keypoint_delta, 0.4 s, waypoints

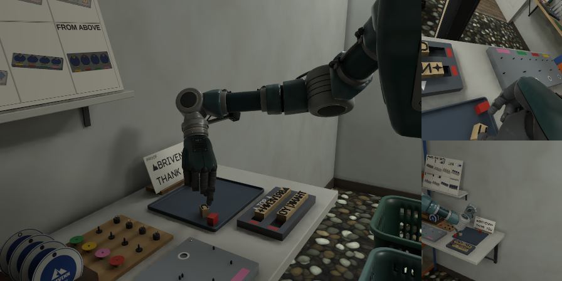R -17 352 729, 0 100 0, 16 0 -99, 16, tips 15 25 124, 15 69 126, 7 43 74, -10 40 66, -22 39 60. Base. Camera 412, -1 29 96, 100 3 0

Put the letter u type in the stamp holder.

R489510502494499505507500499t500500500i500499500m500500500r500500500l500500500 B500500500
